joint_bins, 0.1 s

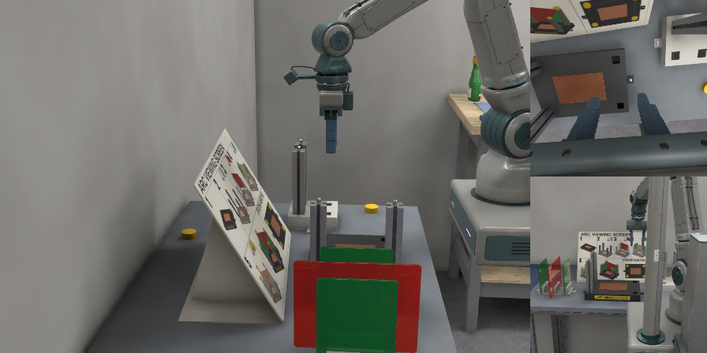R joints -19 14 3 104 -1 62 24, 481 166 251, 0 0 -100, -4 -100 0, 46. Torso joints 555. Base. Camera 495 1586 619, 9 -95 -30, -100 -9 -2

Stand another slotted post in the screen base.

134 129 125 126 129 128 119 106 128 128 128 128
